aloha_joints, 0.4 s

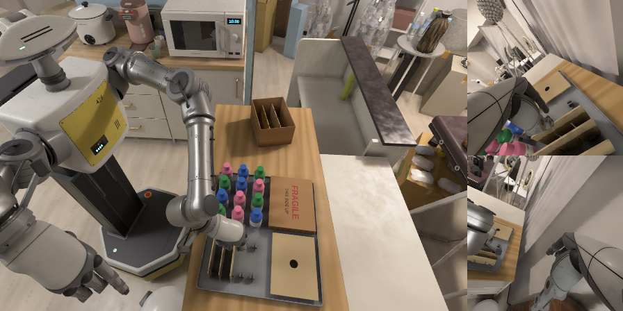R joints 83 106 -47 111 -85 87 -140, 475 -409 430, 0 0 -100, 98 -20 0, 71, tips 9 -10 133, 17 108 136, 6 47 81, -11 43 72. L joints 109 3 -101 59 -106 69 -84, 660 -201 123, 9 3 -100, -98 -18 -10, 4, tips 16 -36 135, 17 -65 135, 7 -47 80, -11 -43 71. Torso joints 735. Base. Camera 736 -447 900, -19 59 -78, 95 30 0
[1.897, 0.055, -1.769, 1.029, -1.850, 1.202, -1.462, 0.04, 0.016, -0.036, 0.135, 0.017, -0.065, 0.135, 0.007, -0.047, 0.080, -0.011, -0.043, 0.071, 1.445, 1.856, -0.826, 1.929, -1.478, 1.512, -2.435, 0.69, 0.009, -0.010, 0.133, 0.017, 0.108, 0.136, 0.006, 0.047, 0.081, -0.011, 0.043, 0.072, 0.735, 0.000, 0.000, 0.000]

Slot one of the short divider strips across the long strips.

[1.889, 0.046, -1.776, 1.023, -1.862, 1.191, -1.449, 0.03, 0.017, -0.036, 0.135, 0.017, -0.065, 0.135, 0.007, -0.047, 0.080, -0.011, -0.043, 0.070, 1.444, 1.857, -0.826, 1.929, -1.476, 1.510, -2.436, 0.69, 0.009, -0.010, 0.133, 0.017, 0.112, 0.134, 0.006, 0.047, 0.081, -0.011, 0.043, 0.072, 0.735, 0.000, 0.000, 0.000]
